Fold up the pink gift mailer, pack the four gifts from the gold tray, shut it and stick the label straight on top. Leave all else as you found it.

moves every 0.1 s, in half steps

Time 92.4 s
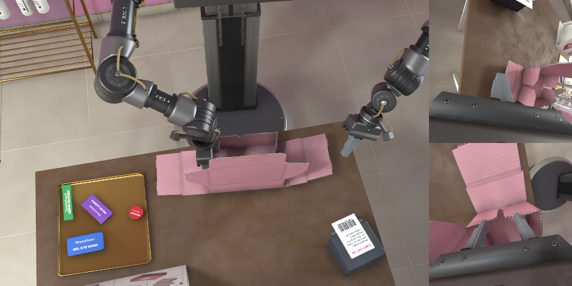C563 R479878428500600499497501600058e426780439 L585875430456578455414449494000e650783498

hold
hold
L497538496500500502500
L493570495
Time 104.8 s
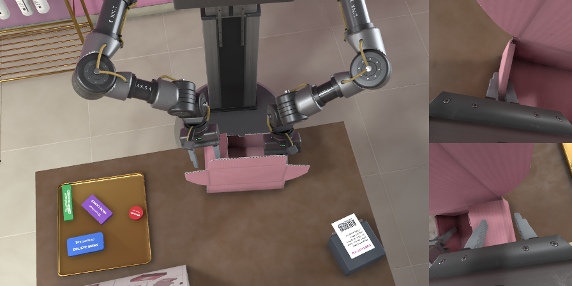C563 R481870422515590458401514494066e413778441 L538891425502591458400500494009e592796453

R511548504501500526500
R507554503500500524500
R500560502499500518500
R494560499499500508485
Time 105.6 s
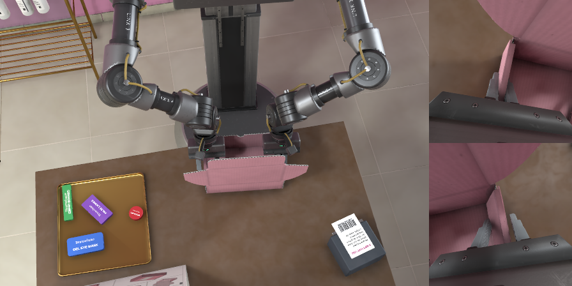C563 R480889422503590457400500494035e427789441 L537891426502591458400500494009e591796453

R494518501
R500512502500500502470
R500506500
R494506499
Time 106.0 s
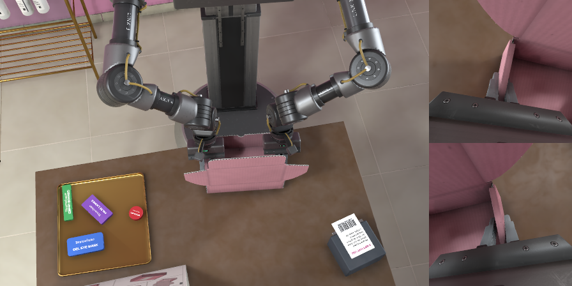C563 R479890422503591458400500494012e427790441 L538891426502591458400500494009e591796453

R496504499
R500504498
R500502500
R500502500502498500500
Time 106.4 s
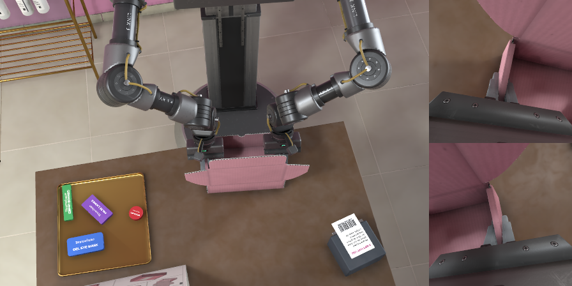C563 R479890422502590457400499494009e427790441 L538891426502591458400500494009e591796453

hold
hold
hold
R500502502502500500509
hold
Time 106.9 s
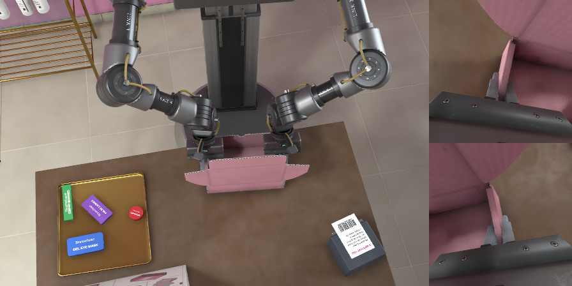C563 R479890422502591458400500494009e427790441 L538891426502591458400500494009e591796453

R498506502
R498508500
R498514500500498500500
R498518500
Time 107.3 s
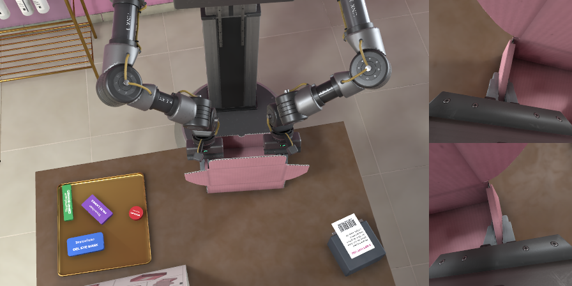C563 R479891422502591458400500494010e427790442 L538891426502591458400500494009e591796453

R498522500
R496522501
R498522500
R498524500
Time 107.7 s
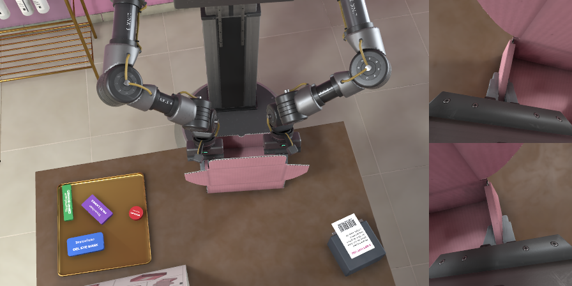C563 R479893422502591459400500494010e427791442 L538891426502591458400500494009e591796453

hold
R498522498
hold
R499522496
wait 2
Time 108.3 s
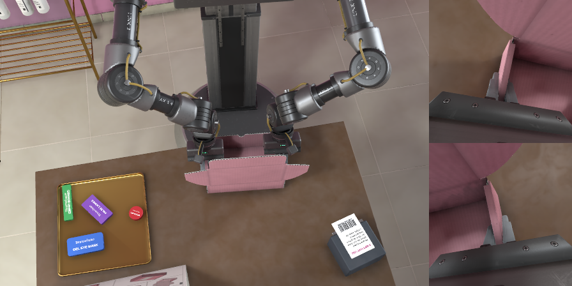C563 R479893423502592460400499494010e427791442 L538891426502590458400500494009e591796453

R498510498498500500490 L496500499
R496500499500500500500 L496498501500500500500
R496498499
R498496498 L498496500
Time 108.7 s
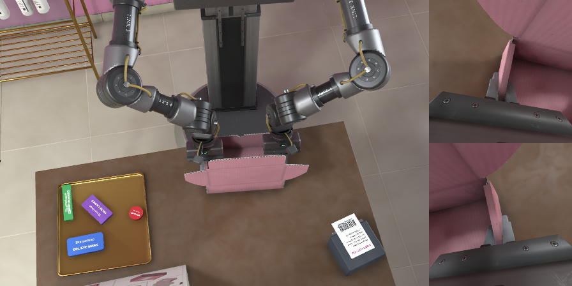C563 R479893422502592461400500494009e427791442 L537891426502590457400500494009e591796453

hold
R500492500 L500494500
R496490489500500502500 L496492489
R492486475 L492490475e488484490
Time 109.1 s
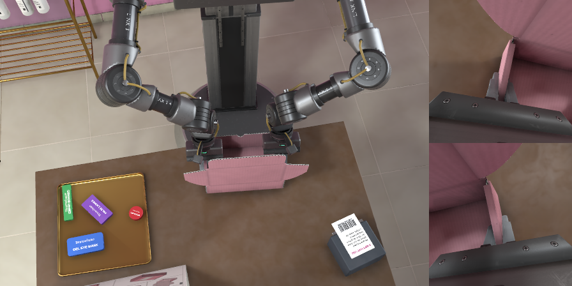C563 R478891421502592461400499494009e426790442 L537890424502590457400499494009e591795453

R483492458 L485492460
R477496447 L477496449
R476500441 L474500442
R478500445 L476500445
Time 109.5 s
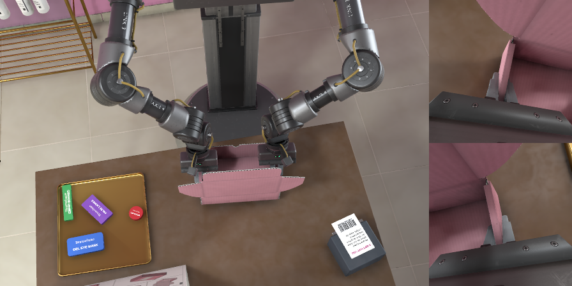C563 R474891411502592461400499494009e423788441 L533889414502591458400500494009e586793451

R488500466 L486498464
hold
R502498500
R502498502
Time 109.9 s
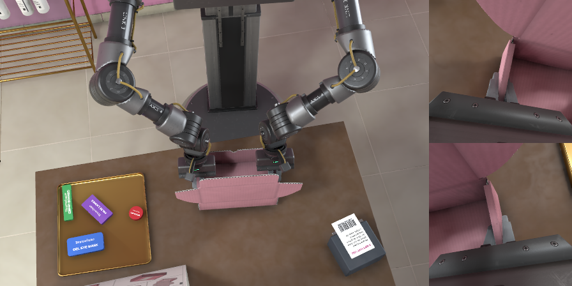C563 R473891408501592461400499494009e423787441 L532889411502590457400500494009e583793450

hold
B504500503
B516500510
B532501521
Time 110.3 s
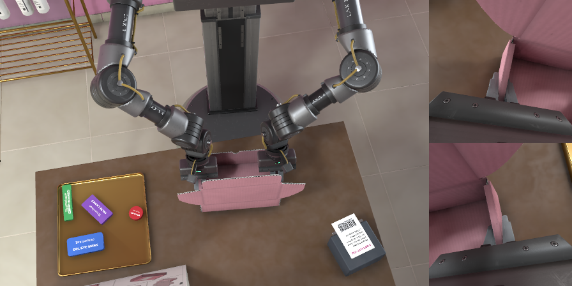C563 R476890404502592460400499492009e424787438 L534888409503590457400500492009e584793449

B545501529
B552501533
R505504493 L503506493 B552501533
B544501530
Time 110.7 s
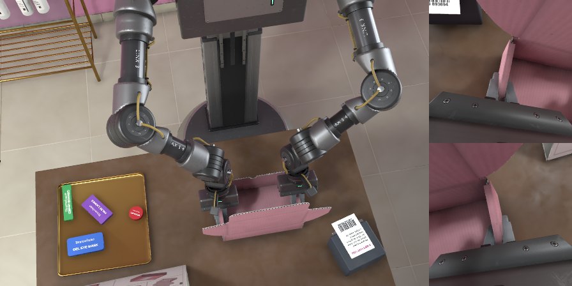C563 R492891380506592462402499482009e437787412 L550890390507591459401500483009e595793437

R501494508 B531501521
B514500509
R496494511 L494492511
hold
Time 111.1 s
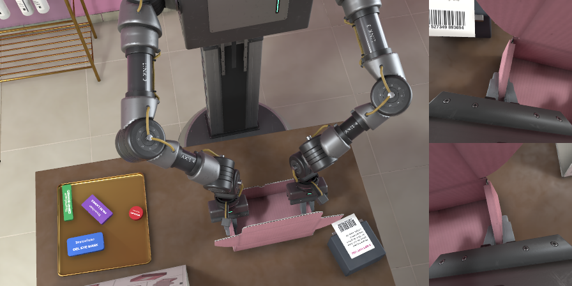C563 R497891375507592462402499480009e443787401 L555889387508591458402500480009e600793433

hold
hold
R505504495
hold
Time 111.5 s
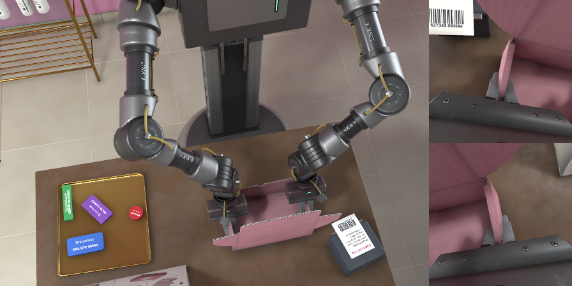C563 R497891375507592462402499480009e442787402 L554890386508591458402500481009e600793433

L498498502
hold
hold
hold
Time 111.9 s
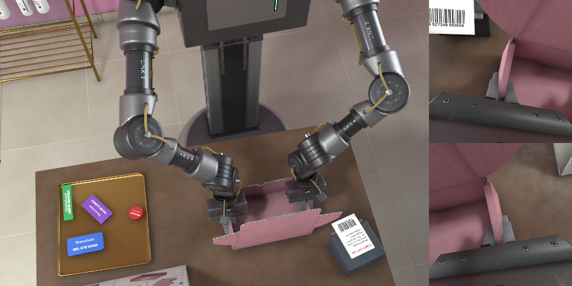C563 R497891376507592462402499480009e443787401 L554889387508590458402500481009e600793433

R506508501 L508508501
R511512502 L513512504
R509512505 L511512504
R502510502 L506508501
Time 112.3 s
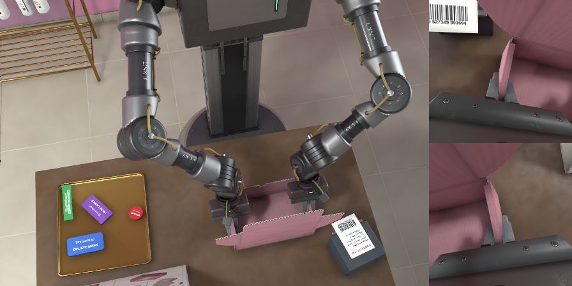C563 R498893376507592462402499480009e444789402 L556891387508590458402500480009e601794433

L502506500
R498504500500500500514 L500504498500500500514
hold
R500502498
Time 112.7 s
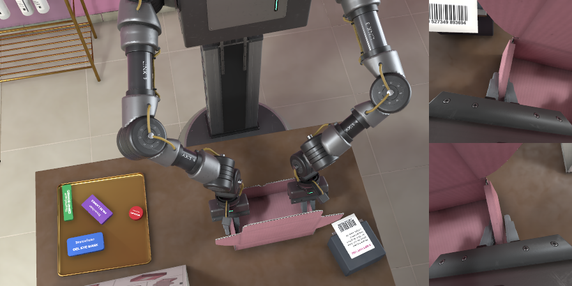C563 R498893376507592462402499480023e444789402 L556891387508591458402500481009e601794433

hold
hold
hold
hold
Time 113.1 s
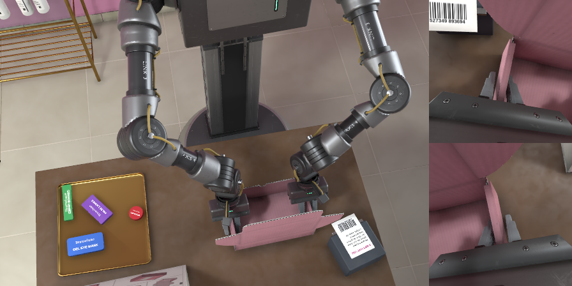C563 R498893376507592463402499480023e444789402 L556892387508591458402500481023e601794434

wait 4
L500500500
hold
hold
R498460511 L498460513
R494418521498500500504 L498418525
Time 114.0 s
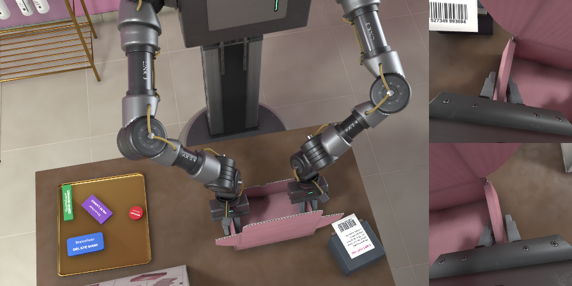C563 R498891377507593463402499480023e444788402 L556890388508591458402500481023e601793433

R488394526498502500500 L503390530502504498500
R476410524500508500506 L514396532504510497500
R443440510500520500500e464454494 L532412533507520495500
R412472495500534502504 L551430538511530492500
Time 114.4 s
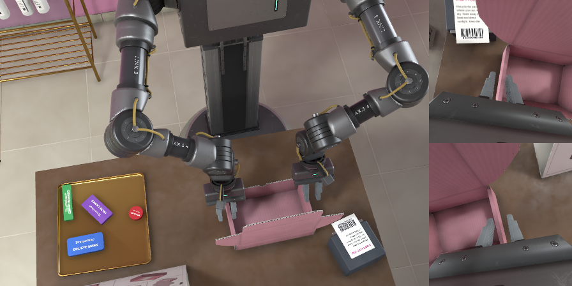C563 R493874381505592461401500485029e437777399 L558870394506591459401501487023e609781432

R392494486500540502500 L560442542514536489500
R392498486500542500505 L561446546515538491504e570438527
R388502485500542500500 L558450553515538491500
R385504483500542500505 L559454559515538491507
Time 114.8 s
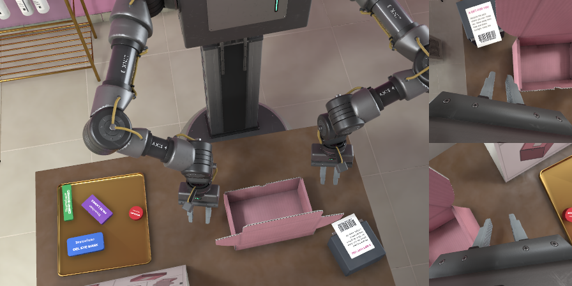C563 R472873378494592462401499513038e424775401 L570859403503594466401507512027e623769437

R385504483500542500500 L560460563515538491500
R388502485500540500505 L561464560515538491503
R390502487500540500500e441490520 L563466560514538489500
R392504488500540500505 L563464560512538490504
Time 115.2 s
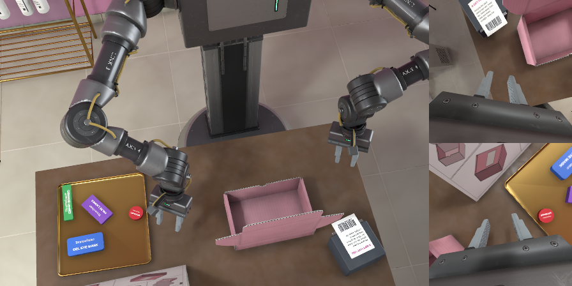C563 R449874375484592465408500540048e410774405 L582852415501597474408511538033e635762446

R392504488500542500500 L564462562513536492500e554454552
R390504489500542502504 L566462562515536491503e548444553
R390500489500542500500 L565462558515538491500e544446555
R390498489500542500505 L560466555515536491500e542460556
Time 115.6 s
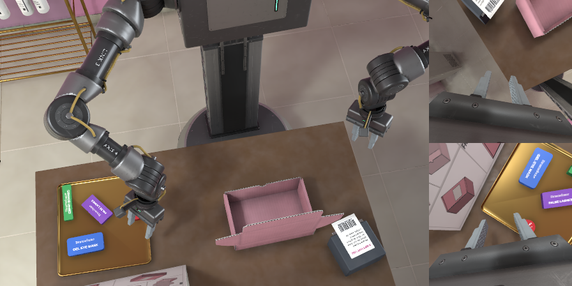C563 R428874372475592471424499565057e400773410 L594844427502598483422512561040e645752457

R392498486500540500500 L539478536509522494500
R396498486500540500505
R394500484500540500500 L502500502502502500500
R394504484500542500505 L500500498
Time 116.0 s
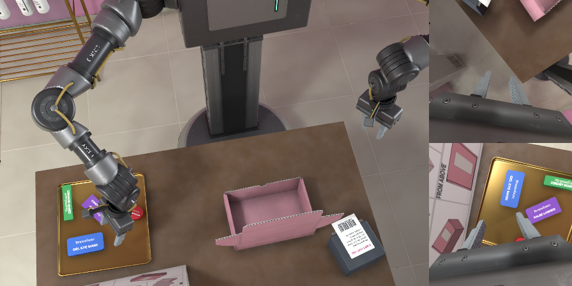C563 R407874369468592479445500583067e392773414 L599841431502599486428511569040e649750462

R392504486500542500500
R393504490500542500500e489502508
R412512493500540500500
R436522495500536500500
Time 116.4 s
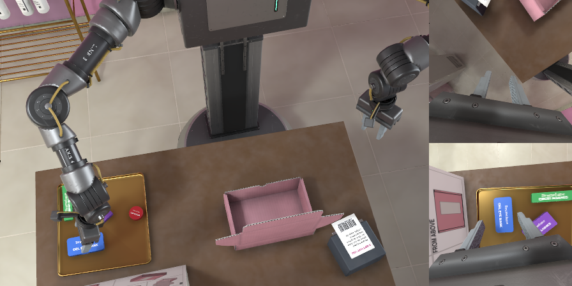C563 R386875367464593489470499596072e389774416 L599841431502599487428511569040e649750462

R467522500500522500500
R488510500500508502505
hold
R502498500500500500500
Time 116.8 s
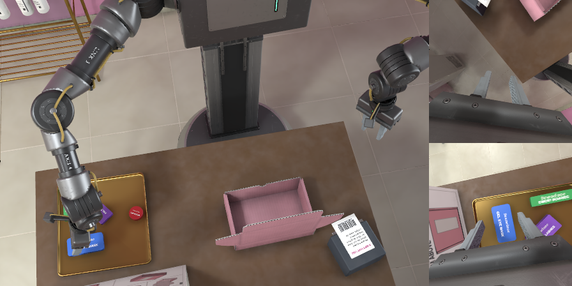C563 R382878367463592493480499598077e391776416 L599841431502599487428511569040e649750462

R500498500500500500497
R500500500
hold
hold
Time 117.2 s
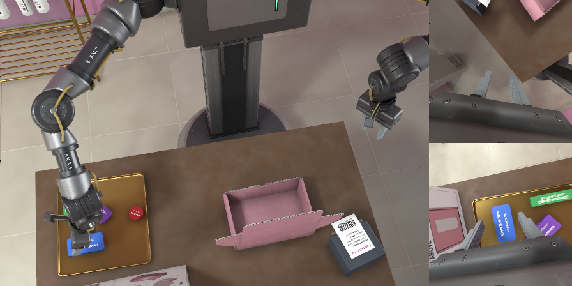C563 R382878367463592493480499598074e391776416 L599841431502599487428511569040e649750462

hold
R502536500
R502570498
R502578498
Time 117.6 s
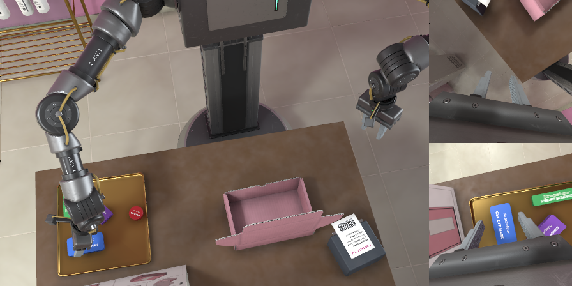C563 R383885367463593494480499598074e394781415 L599841431502599487428511569040e649750462

R499556496
R498536498
R498522500
R496510503
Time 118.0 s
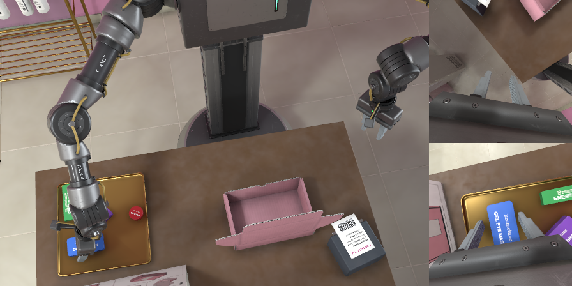C563 R382894366463592494480499598074e398788414 L599841431502599487428511569040e649750462

R498504500
R498502500
hold
R500500500500500500460
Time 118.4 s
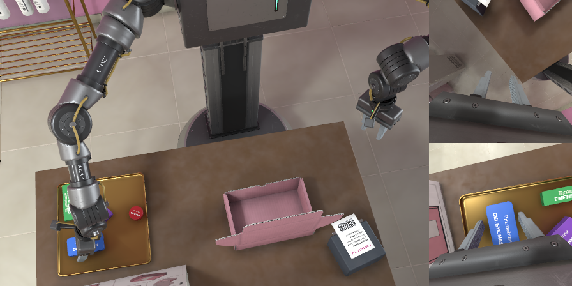C563 R382894366463592493480499598074e398788414 L599841431502599487428511569040e649750462

R500500500500500500460
R500500500500500500460
R500500500500500500460
R500500500500500500490
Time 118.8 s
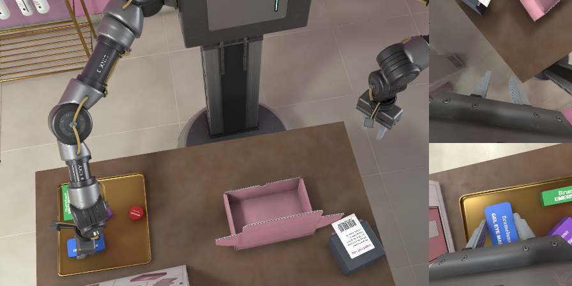C563 R382894366463592494480499598055e398788414 L599841431502599487428511569040e649750462

R500500500500500500490
R500500500498500500490
hold
hold
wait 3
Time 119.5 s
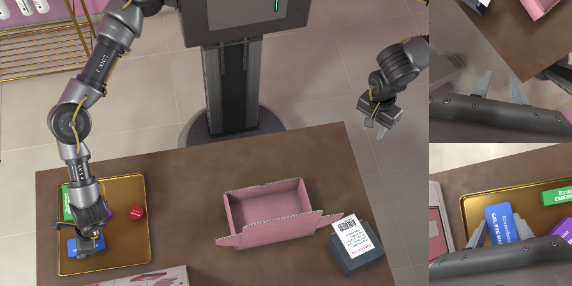C563 R382894366463592493480499598055e398788415 L599841431502599487428511569040e649750462

R500462502500500500500
R507428503500498500500
R530420507500488500500
R557442514502476500500
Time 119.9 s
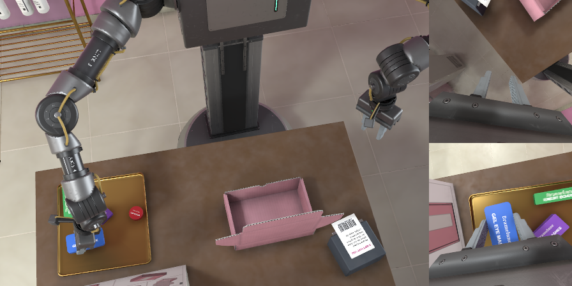C563 R385883367463592491475500597055e392780416 L599841431502599487428511569040e649750462

R582462516502466500500e488464500
R598476515502460500500e505476491
R608484514500458500500e516482485
R608484514500458500500
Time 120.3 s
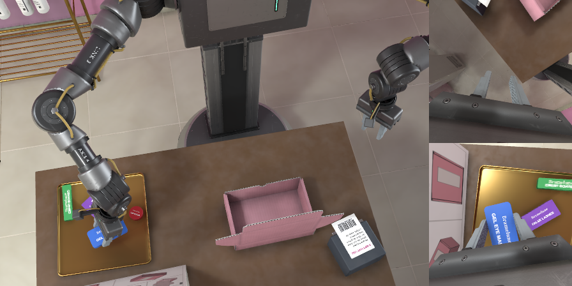C563 R404878370467592481450499587055e392775415 L599841431502599487428511569040e649750462

R606482514502458498500
R602482517502458498500
R601482519502458500500
R601484521500458500500
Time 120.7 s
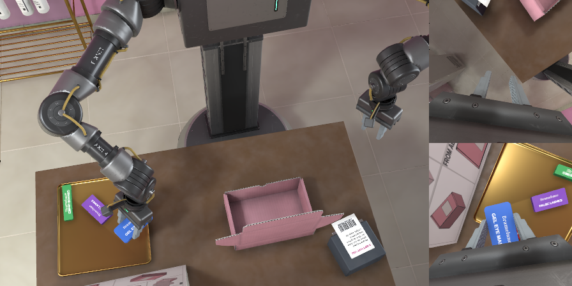C563 R425874374474593473427499569055e397774411 L599841431502599487428511569040e649750462

R601484521500458500500e539494477
R603482521500458500500e544490474
R609480520500456500500e554492472
R611478519502456500500e558494474
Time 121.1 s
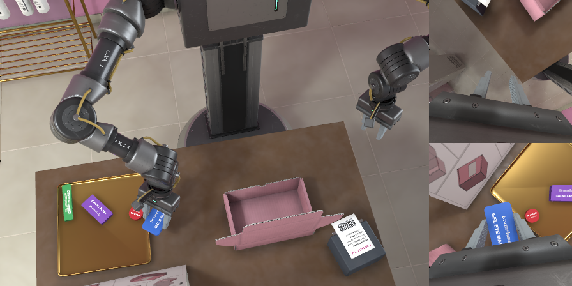C563 R445871378482593467410499544055e406772406 L599841431502599487428511569040e649750462

R613478521502458498500e565492475
R613480521502458498500
R611484521500458500500
R606486516500458500500
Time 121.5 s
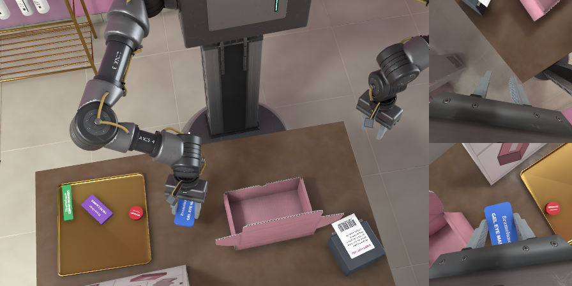C563 R467867382493593464401499517055e419771402 L599841431502599487428511569040e649750462

R607490510500464500500
R609494506500470498500
R614502503500476498500e591506488
R618508500500478498500e596506491
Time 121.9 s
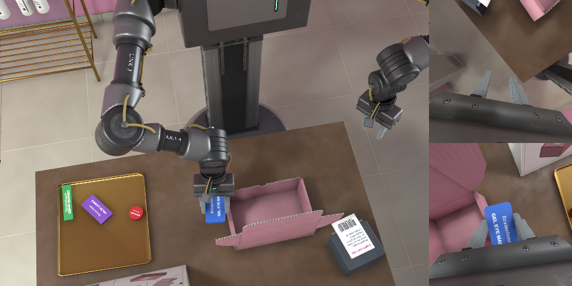C563 R489867383501593463400499497055e434772399 L599841431502599487428511569040e649750462

R622510499500480500500
R622512501500480500500
R618518500500482500500
R605528496500484498500
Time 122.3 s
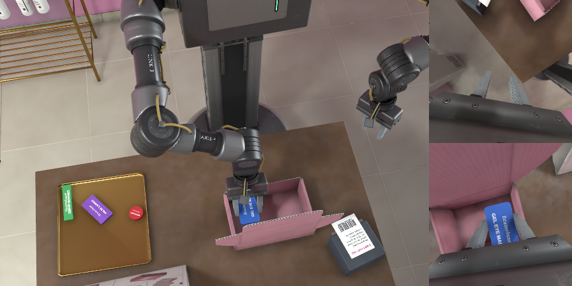C563 R513870383505593464401499484055e454775399 L599841431502599487428511569040e649750462

R570554492500490498500
R531578491
R508596490
R501594492
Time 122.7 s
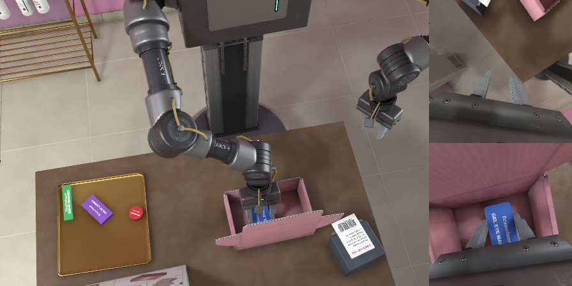C563 R520886381507593464402500481055e463785403 L599841431502599487428511569040e649750462

R499574496
R496550499500500500517
R498524498
R498510498
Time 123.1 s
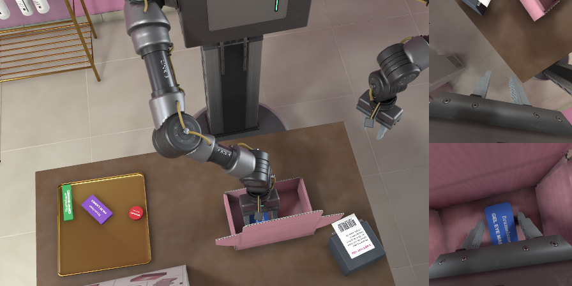C563 R520894381507593464402500481072e465793406 L599841431502599487428511569040e649750462

hold
hold
hold
R500502500
hold
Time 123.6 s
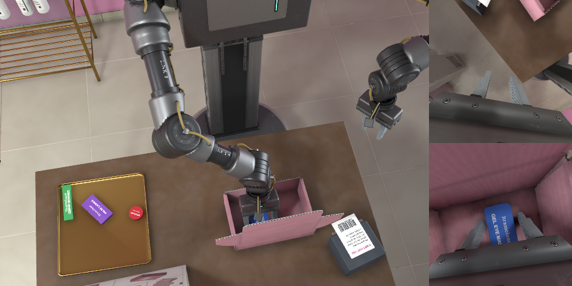C563 R520895380507593464402500481072e465793406 L599841431502599487428511569040e649750462

hold
hold
R497452505e493462485
R493406507
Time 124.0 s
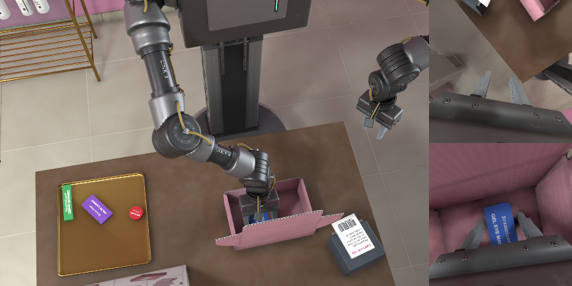C563 R520893381507593464402500481072e465791405 L599841431502599487428511569040e649750462

R492378503
R485388505
R456414504500496500500
R421448503500492500500
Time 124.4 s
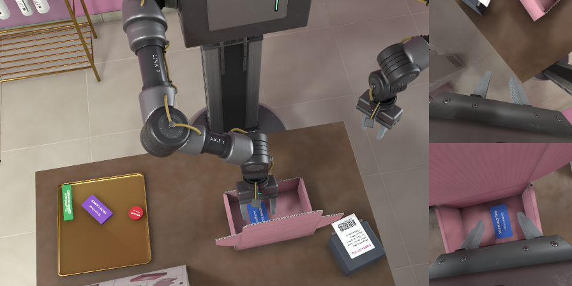C563 R516871382508593464402500480072e458777400 L599841431502599487428511569040e649750462

R393476502500490502500
R381488502502490502500e379474495
R375492503502490500500e369476504
R377490505500488500500
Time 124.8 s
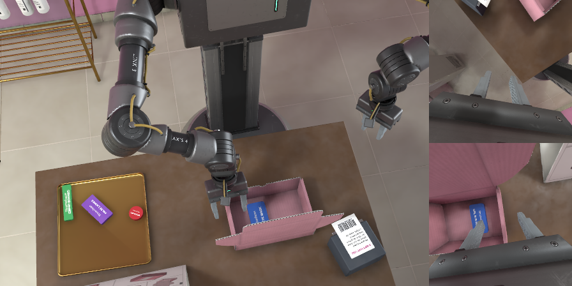C563 R494868382510593465404500473072e435772399 L599841431502599487428511569040e649750462

R379494507500486500500
R382502510500484500503
R382510512502482500500
R378512513500480500500e366494560
